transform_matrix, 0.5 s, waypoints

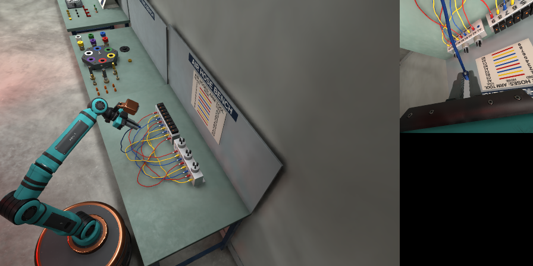R 556 52 386, 62 -49 -61, 61 79 0, 13. Base. Camera 204 -811 1450, 45 45 -77, 78 -62 9
matrix: -0.485 0.614 0.623 0.556 0.374 0.789 -0.487 0.052 -0.791 -0.003 -0.612 0.386; gripper: 0.013
base: 0.000 0.000 0.000

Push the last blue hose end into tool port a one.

matrix: -0.663 0.443 0.603 0.544 0.327 0.896 -0.299 0.059 -0.673 -0.002 -0.739 0.236; gripper: 0.000
